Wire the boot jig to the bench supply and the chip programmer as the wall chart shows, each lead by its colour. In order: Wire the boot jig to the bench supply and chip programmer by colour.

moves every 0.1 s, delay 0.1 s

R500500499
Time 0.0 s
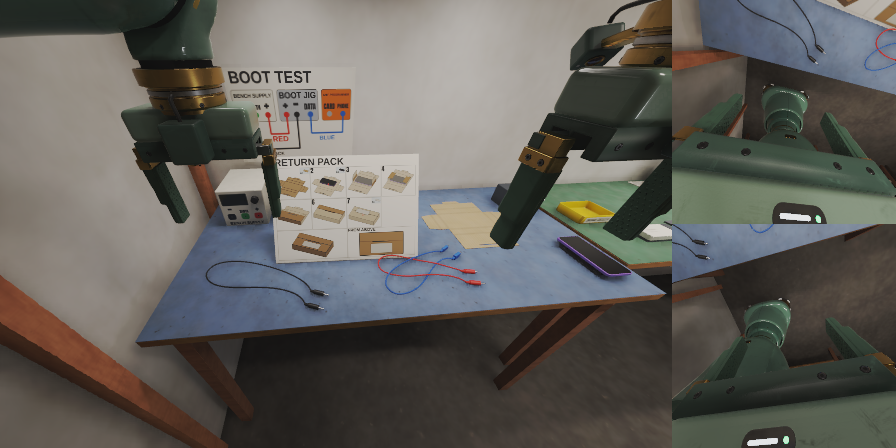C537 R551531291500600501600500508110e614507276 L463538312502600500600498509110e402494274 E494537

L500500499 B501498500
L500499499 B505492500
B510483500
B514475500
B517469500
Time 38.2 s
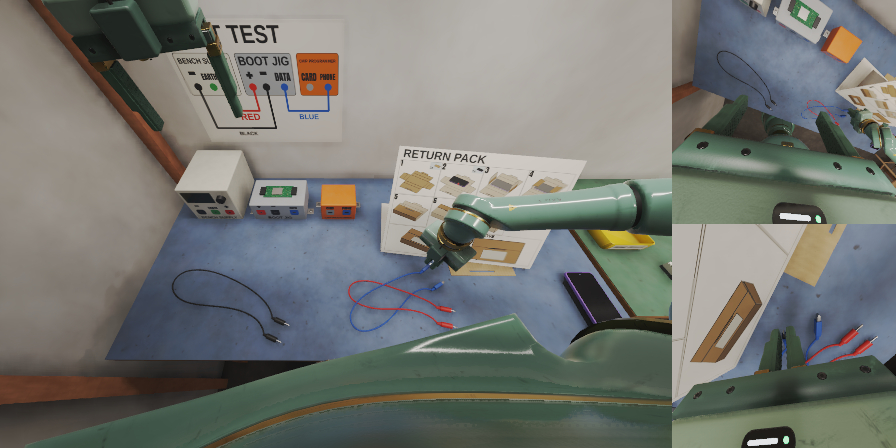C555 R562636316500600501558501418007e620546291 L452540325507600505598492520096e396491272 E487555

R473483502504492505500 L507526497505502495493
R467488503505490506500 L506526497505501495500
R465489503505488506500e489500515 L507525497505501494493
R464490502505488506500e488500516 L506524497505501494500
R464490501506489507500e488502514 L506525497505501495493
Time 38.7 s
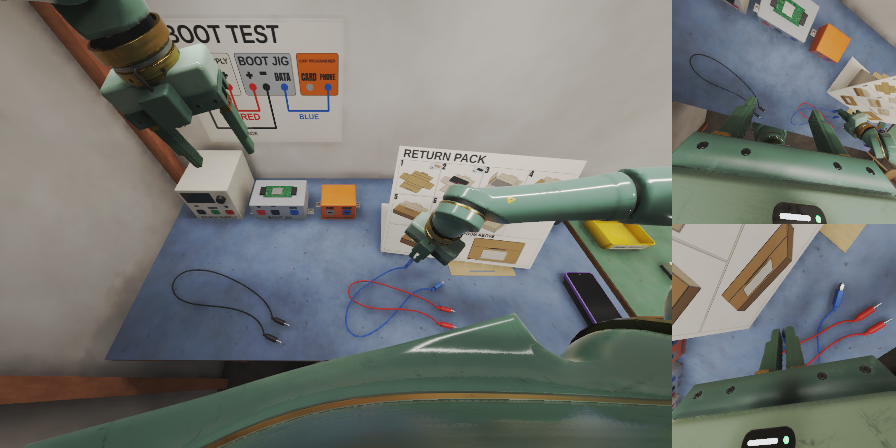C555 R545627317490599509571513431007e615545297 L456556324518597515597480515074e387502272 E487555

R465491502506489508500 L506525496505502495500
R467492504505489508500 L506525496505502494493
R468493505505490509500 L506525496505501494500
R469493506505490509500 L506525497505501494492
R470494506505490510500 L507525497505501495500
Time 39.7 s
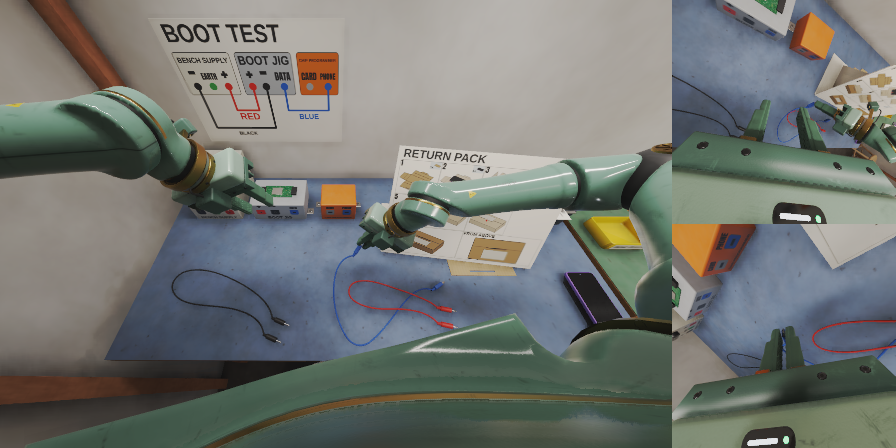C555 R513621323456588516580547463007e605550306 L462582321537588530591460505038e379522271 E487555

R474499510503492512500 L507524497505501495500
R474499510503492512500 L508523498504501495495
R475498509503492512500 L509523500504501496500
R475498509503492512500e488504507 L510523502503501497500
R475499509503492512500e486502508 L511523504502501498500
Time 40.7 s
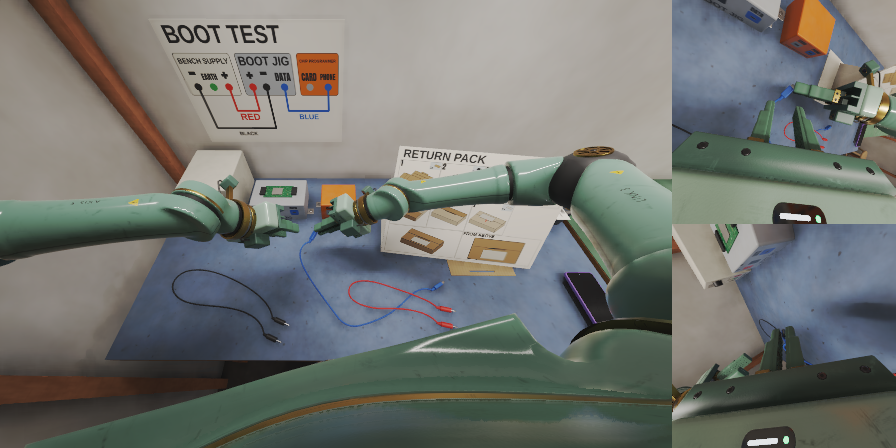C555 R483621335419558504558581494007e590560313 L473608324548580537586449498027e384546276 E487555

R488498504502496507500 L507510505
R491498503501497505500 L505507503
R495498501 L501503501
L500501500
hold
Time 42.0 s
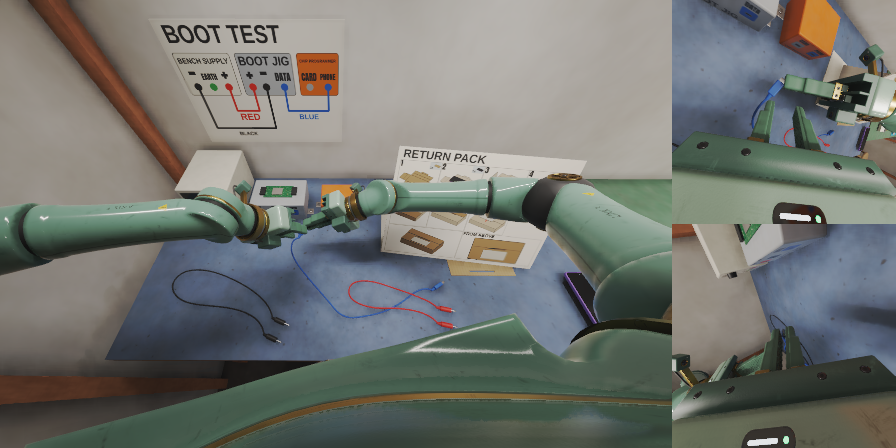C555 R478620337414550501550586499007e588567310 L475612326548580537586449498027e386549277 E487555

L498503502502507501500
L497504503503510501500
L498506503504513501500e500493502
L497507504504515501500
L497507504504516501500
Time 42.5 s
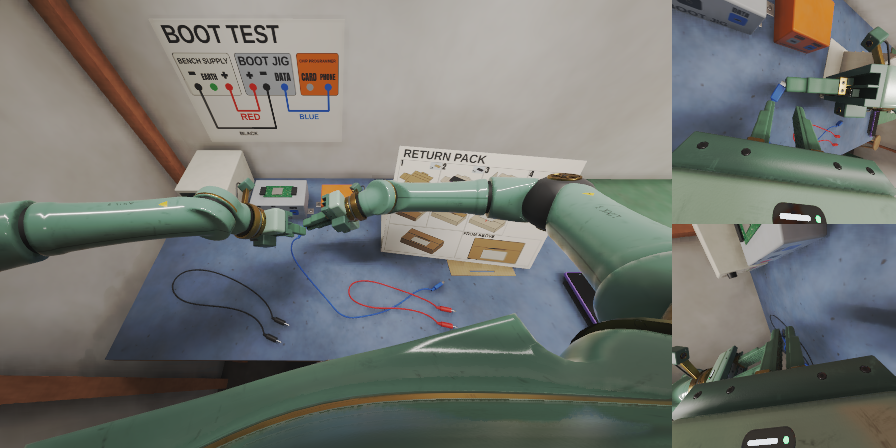C555 R478620337414550501550586499007e588567310 L474616328554578531584451477027e386546278 E487555

L498507505505516501500
L498507505505516501500
L498507504504515500500
L502509504503511500500
L506510504502506501500
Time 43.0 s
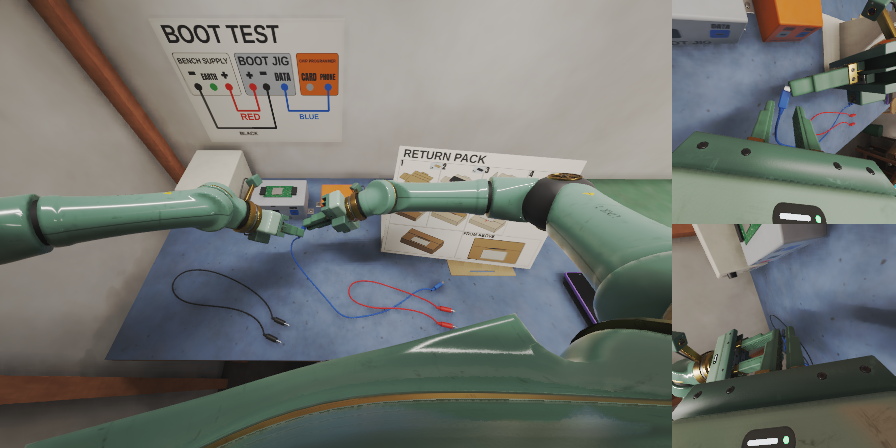C555 R478620337414550501550586499007e588566310 L473619331560577522576454453027e387546279 E487555

L507511503
L506510502501501500500
L505507502
L504504501
hold
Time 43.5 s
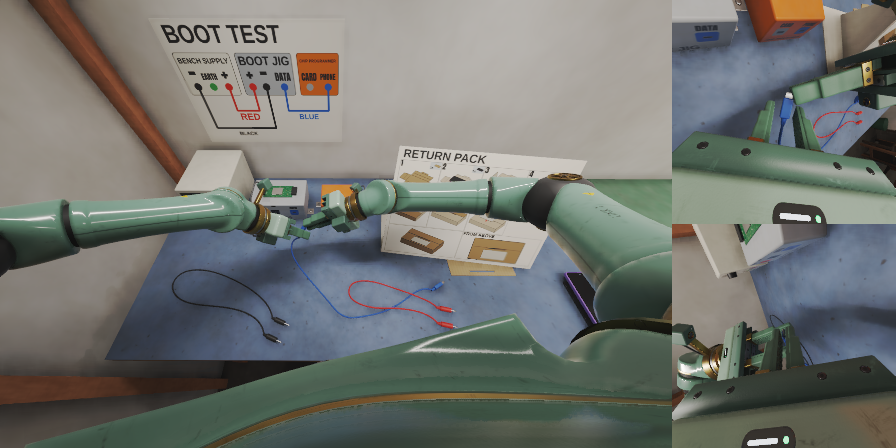C555 R478620337414550501550586499007e588567310 L476624332561577521574456449027e391551281 E487555

L501500500
hold
hold
L500500499500500500473
hold
hold
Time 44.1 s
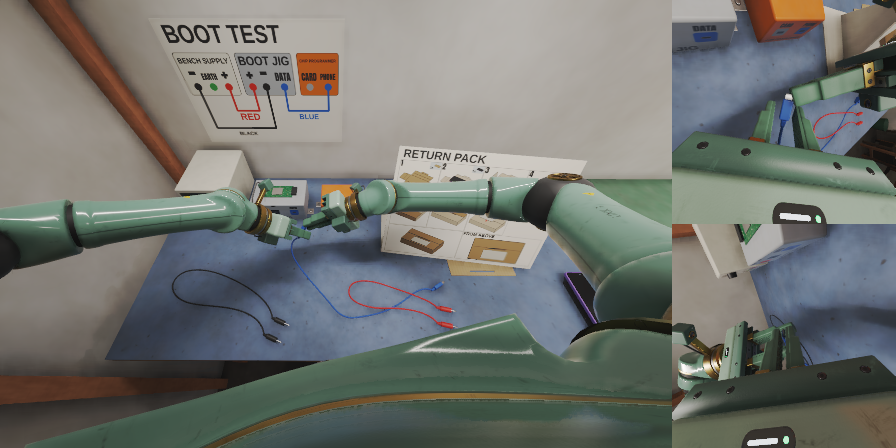C555 R478620337414550501550586499007e588567310 L477625332561577521574456449012e392551281 E487555

hold
L500499500
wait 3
R500500499500500500540
R500500499500500500540
R500499499500500500540
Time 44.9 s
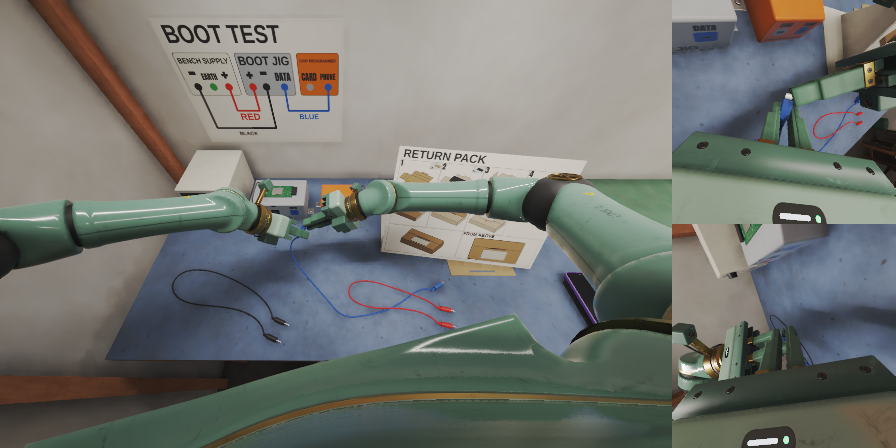C555 R478620337414550501550586499036e588567310 L477625332561577521574456449012e392551281 E487555

R500499500500500500518
hold
hold
hold
hold
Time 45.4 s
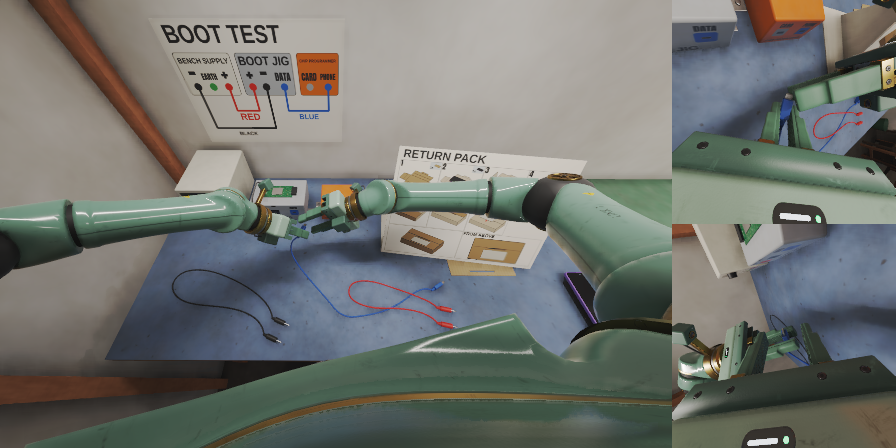C555 R478620337414550501550586498055e588567310 L477625332561577521574456449012e392551281 E487555

hold
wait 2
R504498501
R509497502
R514496504
R517495505
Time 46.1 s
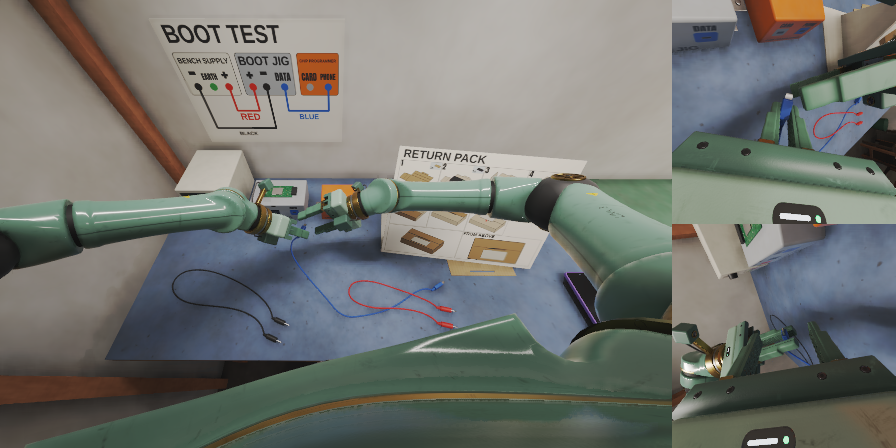C555 R481620338414550501550586499065e590566309 L477625332561577521574456449012e392551281 E487555

R516496505
R511498504
R506499503
hold
hold
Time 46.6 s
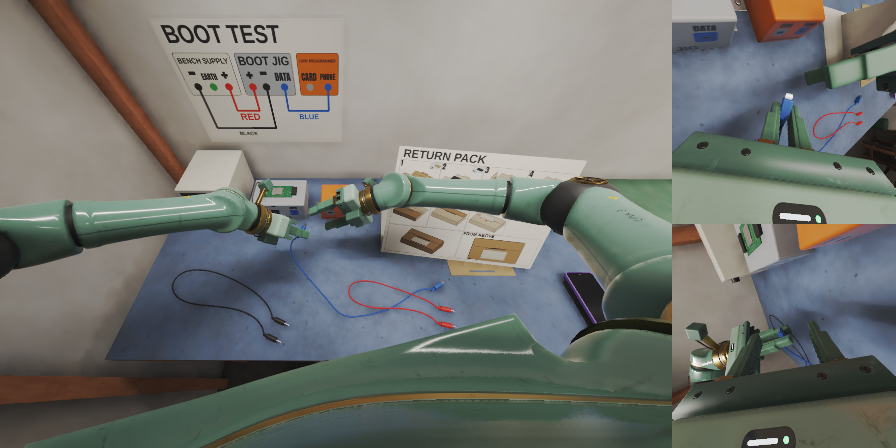C555 R487618340414550501550586499065e594566307 L477625332561577521574456449012e392551281 E487555

hold
R503500499 L499501501500498502500
R506502499 L498502502499497503500
R510503498 L497504504498495505500
R513504498 L495506506498494507500
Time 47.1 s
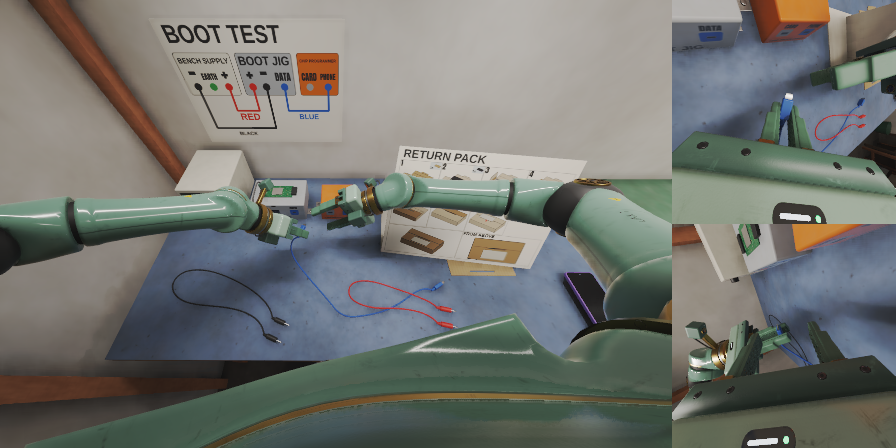C555 R489619339414550501550586498065e595566306 L476626333556580522578458453012e393550283 E487555

R512503499 L493508508498492509500
R508502499 L493509510498490510500
R504501499 L492510511497490510500
L492510510497490511500
R500499499 L492510509498490511500
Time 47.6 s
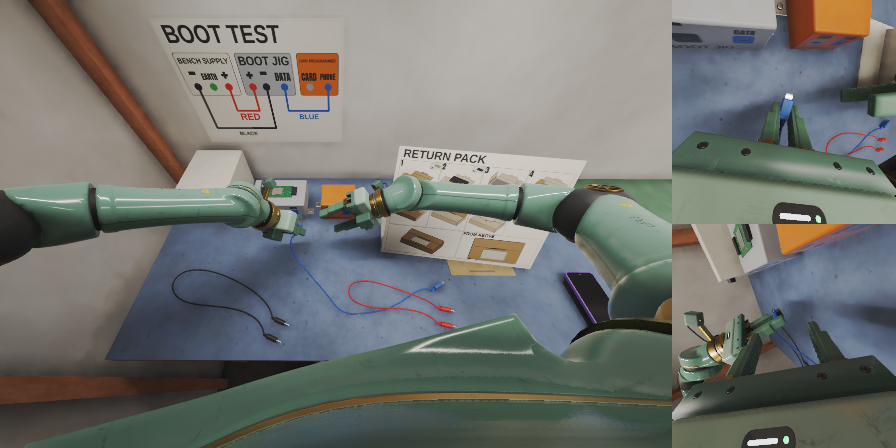C555 R493620339414550501550586498065e598567304 L472631339537589526591471469012e400547288 E487555

L492510508498489511500
L492509509497490510500
L491509510497490511500
L491509509497490511500
L492509509498490510500
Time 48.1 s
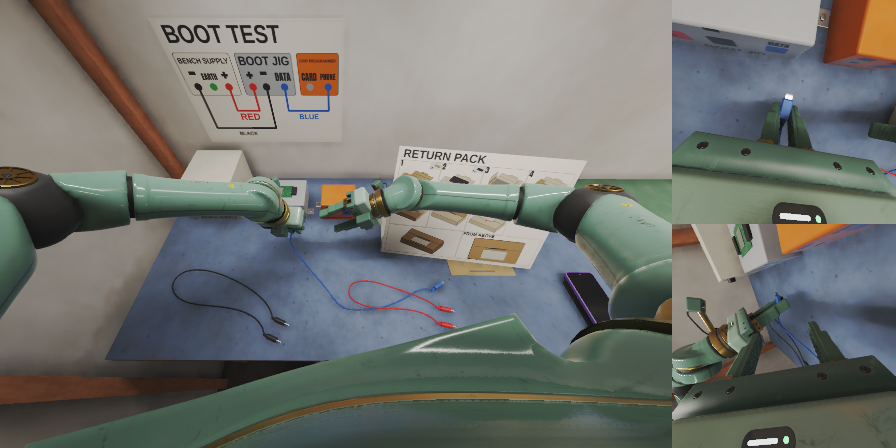C555 R493620339414550501550586498065e598566304 L468636344514595526599489489012e411546293 E487555

L492508510498491509500e523500508
L494507511498493508500
L496506513499496505500
L499505513
L499503511
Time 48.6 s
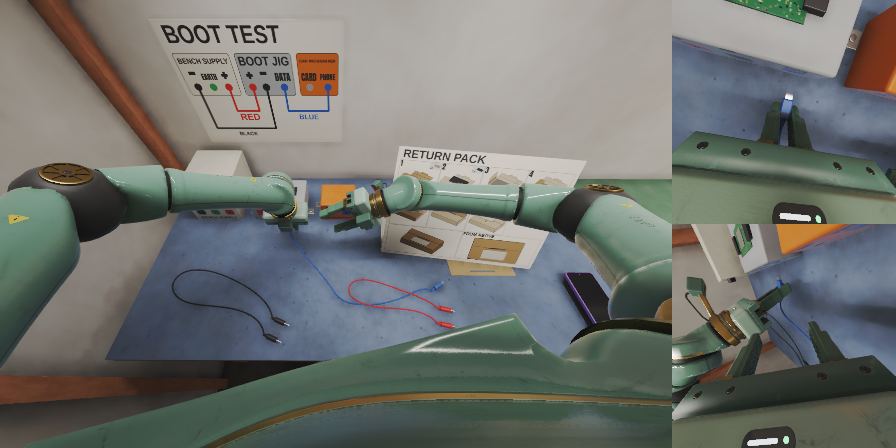C555 R493620339414550501550586498065e598567304 L465640350500597524600500499012e419548295 E487555

L500502507
L500500504
hold
hold
hold
L500499500
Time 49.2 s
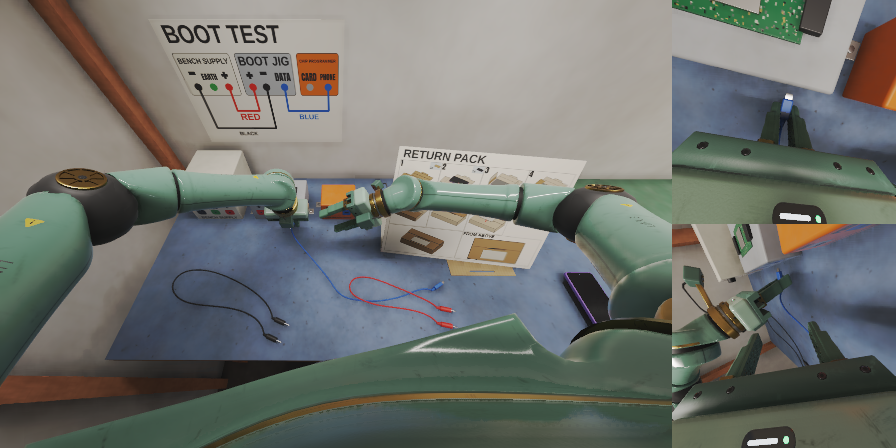C555 R493620339414550501550586498065e598567304 L465641353501597525600500499012e422550296 E487555

L500499501
L500499502
L500500502
L500499503
L500499503
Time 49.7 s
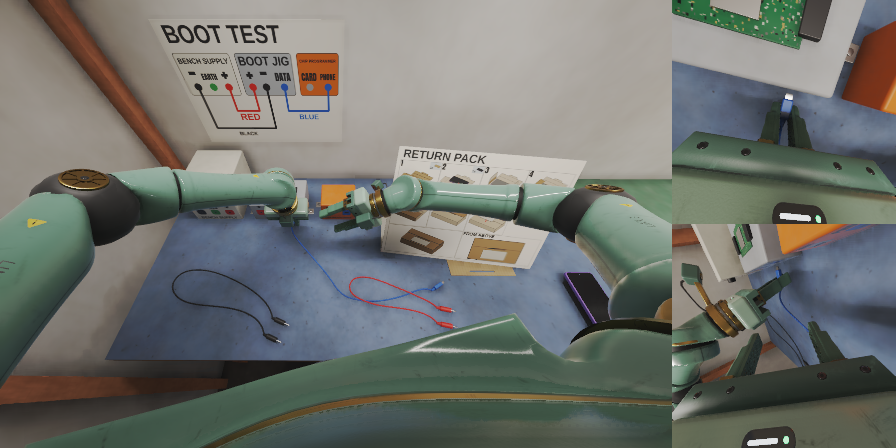C555 R493620339414550501550586498065e598567304 L465641354501597525600500499012e422550296 E487555

L500499502
L500500501
L500500501
hold
hold
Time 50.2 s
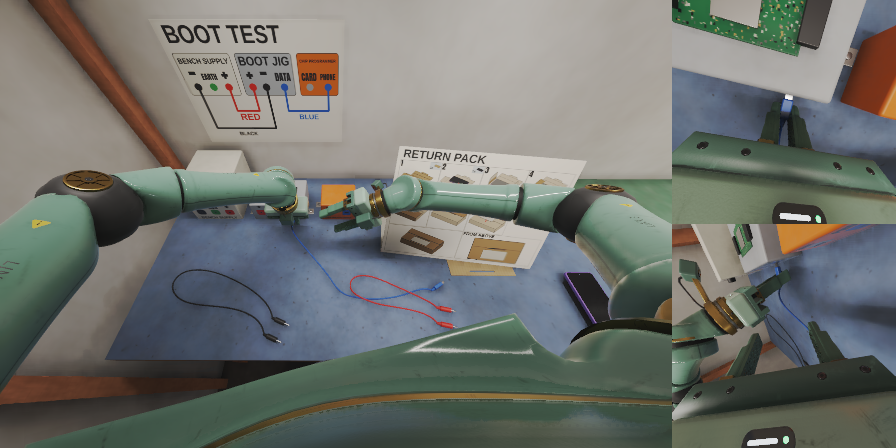C555 R493620339414550501550586498065e598567304 L465641355501597525600500499012e423551296 E487555

L500499500
hold
L500499501
L500499502
L500499502
L500499503
L500499503
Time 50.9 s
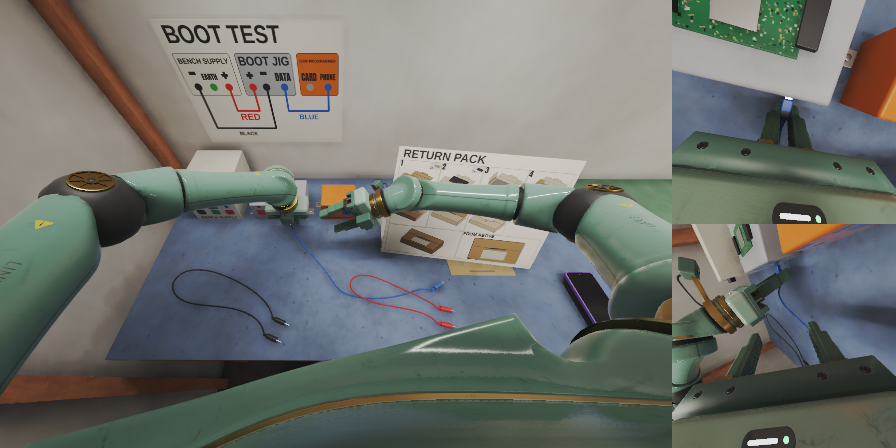C555 R493620339414550501550586499065e598567304 L465641355501597524600500499012e424551296 E487555

L500499504
hold
L499499504
hold
L500499504
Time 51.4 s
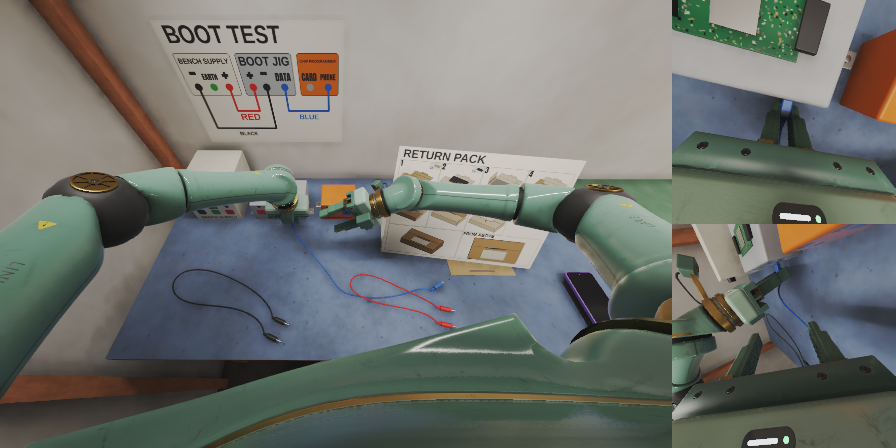C555 R493620339414550501550586499065e598567304 L465641356501597524600500499012e424552296 E487555

L500499504
hold
hold
hold
L500499503
L500499504
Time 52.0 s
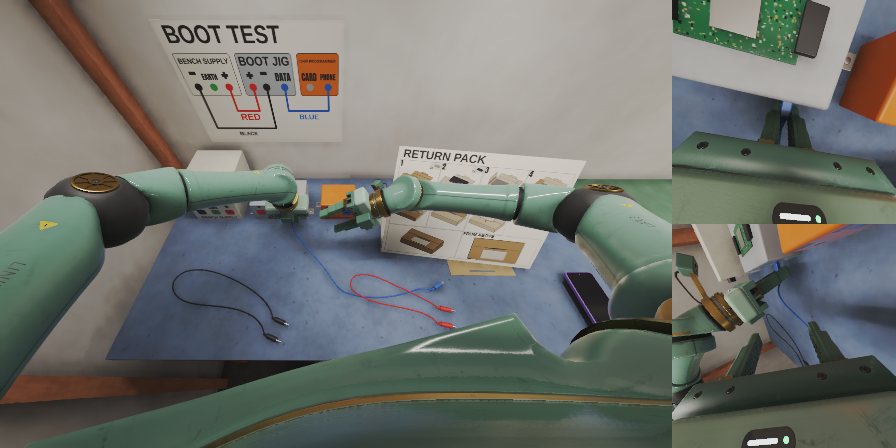C555 R493620339414550501550586499065e598567304 L465641357500597524600500499012e424552296 E487555

L500499505
hold
L500499505
hold
hold
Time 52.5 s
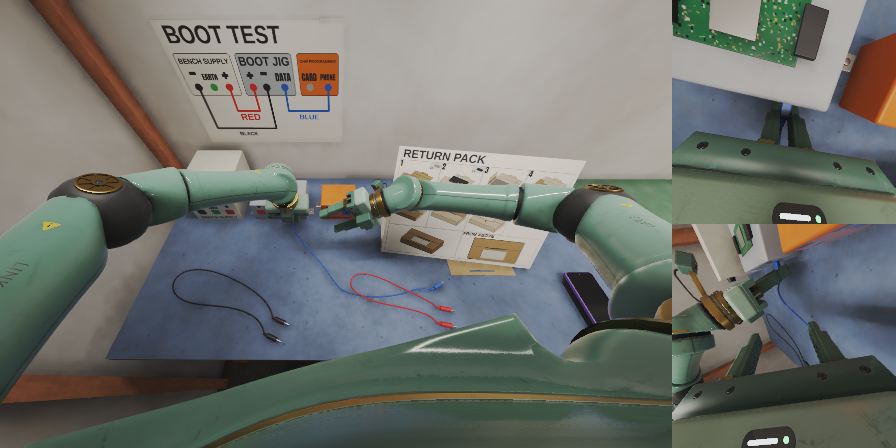C555 R493620339414550501550586499065e598567305 L465641357500597524600500499012e425552296 E487555

hold
hold
L500499506
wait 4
L500499505
L500499504
L500499503
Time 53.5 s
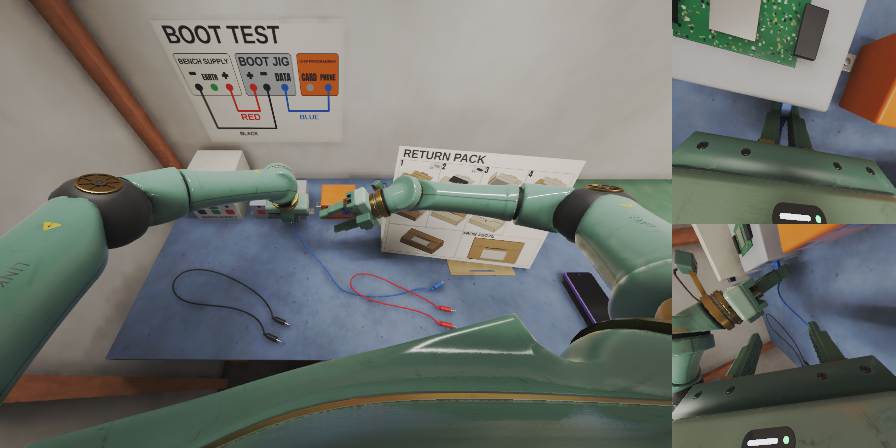C555 R493620339414550501550586499065e598567304 L465641357500597524600500499012e425552296 E487555

L500499502
L500499501
hold
L500498500
hold
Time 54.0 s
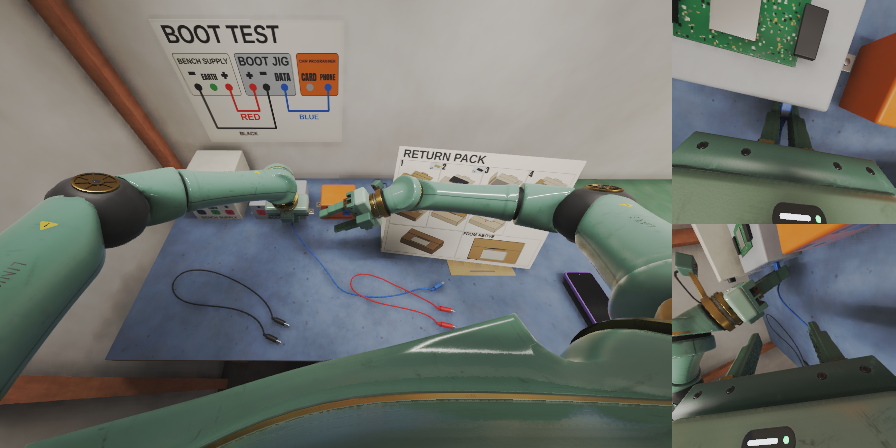C555 R493620339414550501550586498065e598567304 L465641357500597524600500499012e424552296 E487555

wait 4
L500497500
hold
hold
L500497499
L500497498
hold
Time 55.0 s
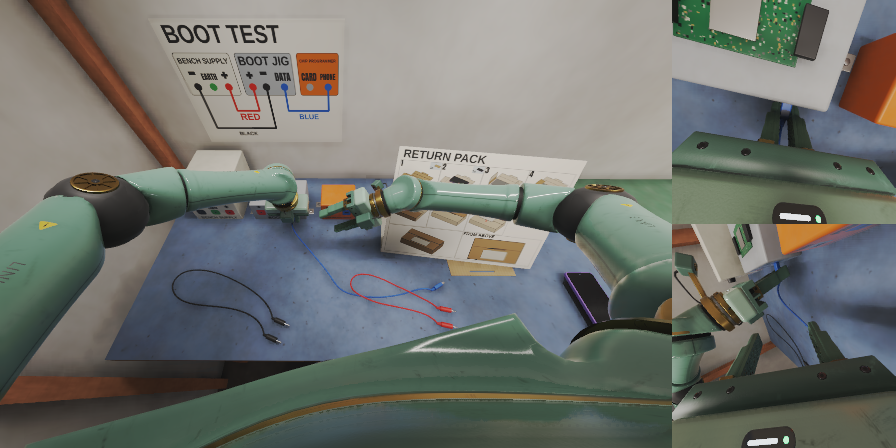C555 R493620339414550501550586498065e598567304 L465641356501597524600500499012e424552295 E487555

hold
L500497498501500500520
hold
hold
hold
hold
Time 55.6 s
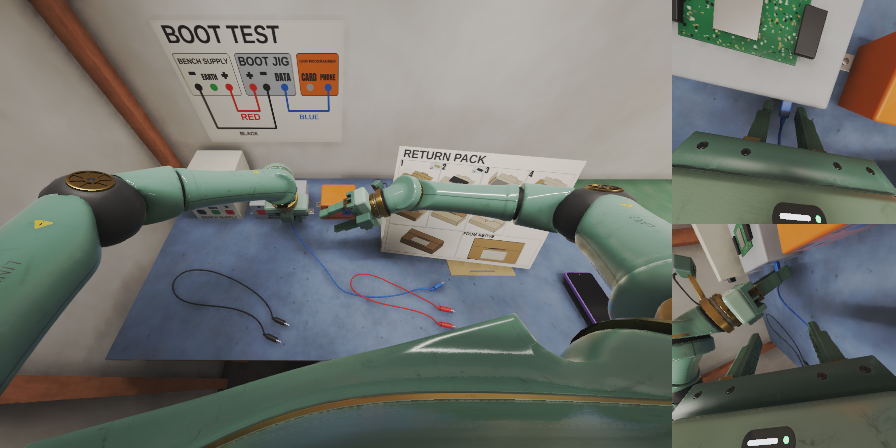C555 R493620339414550501550586499065e598567304 L465640356501597525600500499032e423551296 E487555

hold
hold
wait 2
L500500500
L500501500
hold
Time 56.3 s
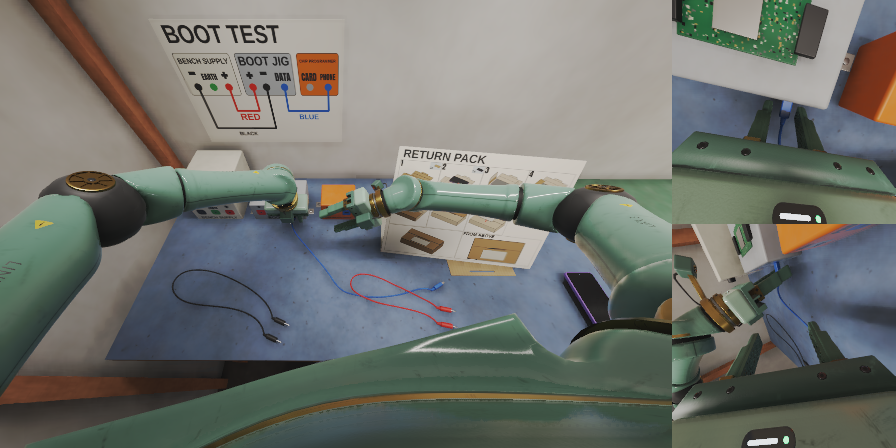C555 R493620339414550501550586498065e598567304 L465641356501597525600500499032e424551296 E487555

hold
hold
R503500498500501499500 L500496499
R507500496500502497500 L500493498
R510500493499504494500 L500489497
R513500491498505492493 L501487496
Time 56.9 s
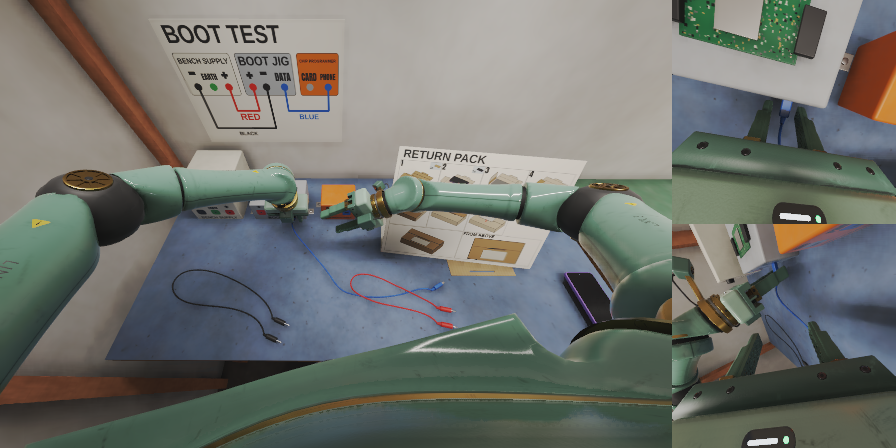C555 R495620338415553503553585497065e600563304 L465639356501597525600500499032e422549296 E487555

R517500489498507490500e509468508 L501483495
R520500487498508489500e509465507 L501481494500500499500e492483501
R522500486497508488500e510471502 L502480492500501497500
R523500485496508488492e511483496 L503481490500502496500
R523500485497509488500 L504484486500502494500
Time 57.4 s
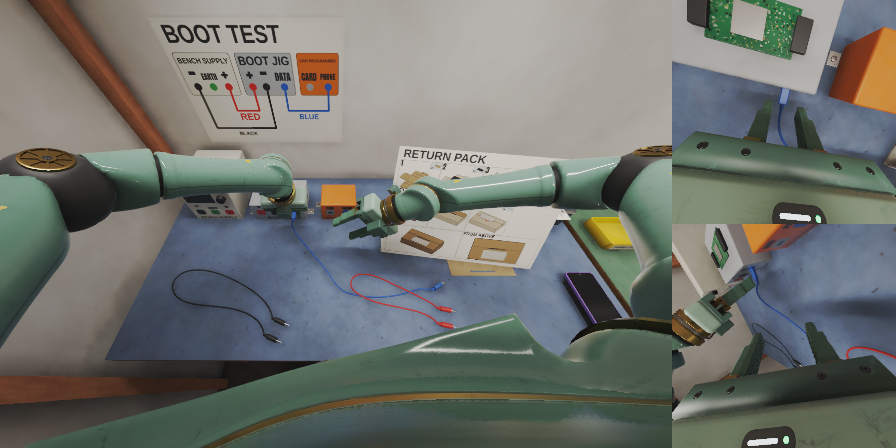C555 R504620332426567510566574487058e604550306 L466630353503597526600498498032e418543296 E487555

R522500486497509488500 L507485484500503492500
R522500486497509488500 L508487482501504491500
R523500487496509489494 L507488482501504491500
R525500488496509489500 L508489482501504490500
R526501488495509490500 L508489482501504490500
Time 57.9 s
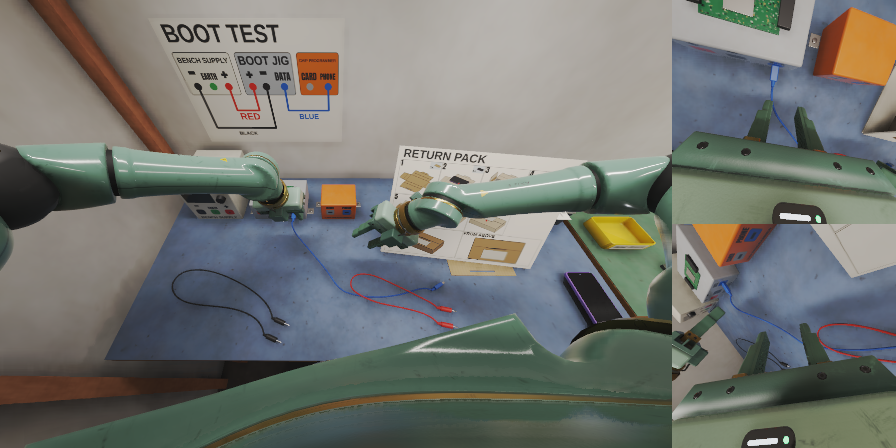C555 R517620324446582517577557470044e612546300 L469622344519595526598482492032e405538292 E487555

R526503488495509491500 L508489481501504490500
R527503488494509491495 L508488480501504490500
R526503488494510492500 L508488481501505490500
R526504488493510492500 L508488482501505490500
R528505489493510493500 L509488482501504490500e484500489
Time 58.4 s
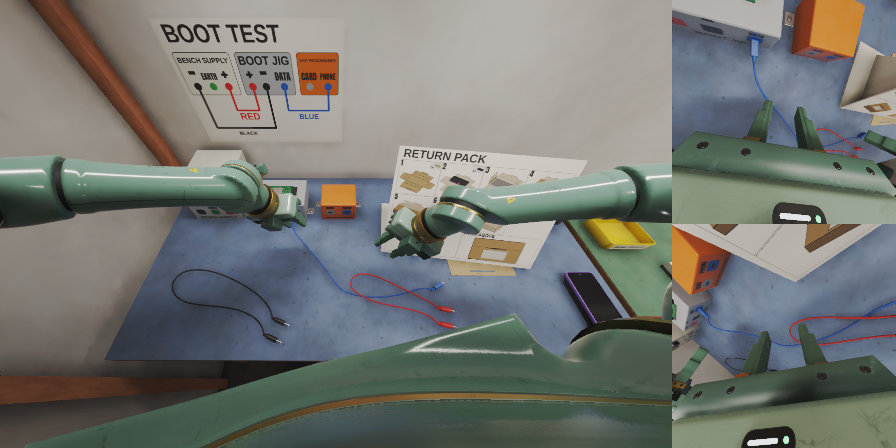C555 R530621318461591516578542453039e617544295 L473616335536589526593467484032e396538287 E487555

R528504489493510494500 L509488481501504490500
R528504489492511494500 L508490483501504492500
R529505489491511494491 L506491486500503493500
R530506491492511495500 L504493490500502495500
R531506491492511496500 L503495493500502496500
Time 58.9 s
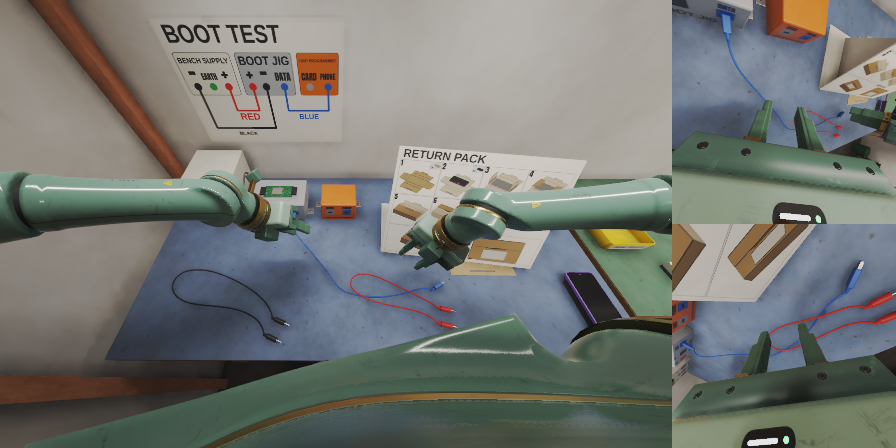C555 R547624312475597508569524432039e624542286 L477610326553581525585452477032e388540281 E487555

R531506490491512496500 L501497496
R530506490491512496500 L501499498500500499500
R530507490492511496500
R529508490492511496500
R524513491493509496500 L500499500
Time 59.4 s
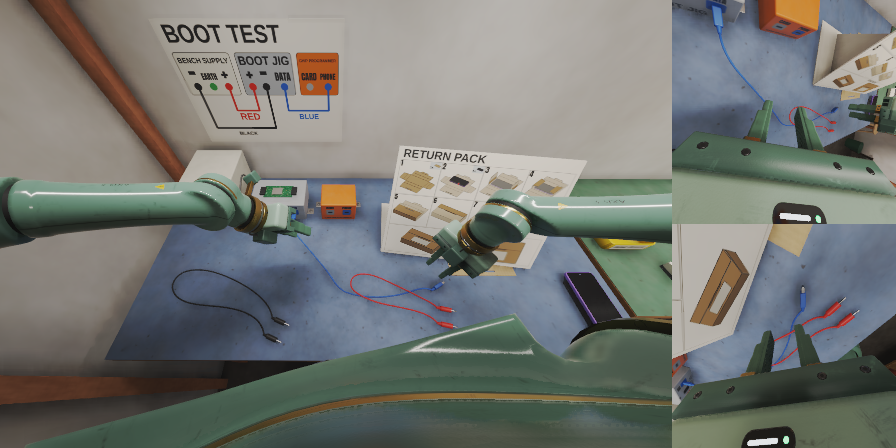C555 R563628306482598498554508416030e629539276 L478609324555580524583450476032e388540280 E487555

R518519494495507497500
R510523497
R504523500
R501519500500500500500
R500514500
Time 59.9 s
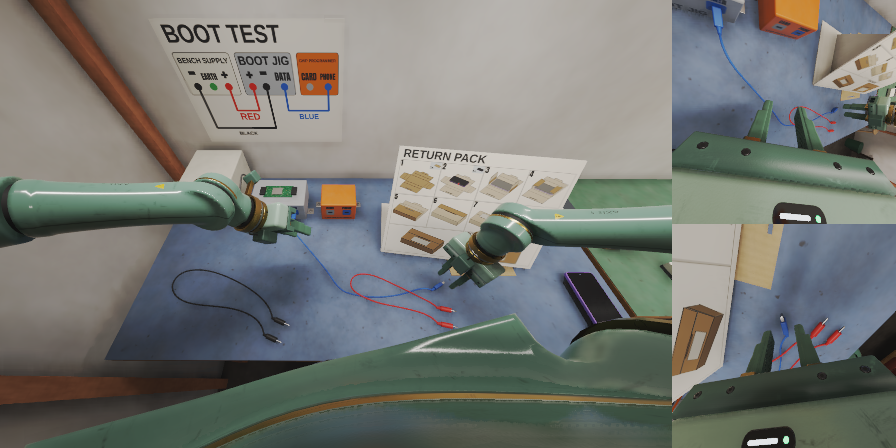C555 R569638304485599493546500411030e627542278 L478609324555580524583450476032e387540280 E487555

R500507500
hold
hold
R500501500
R500503500
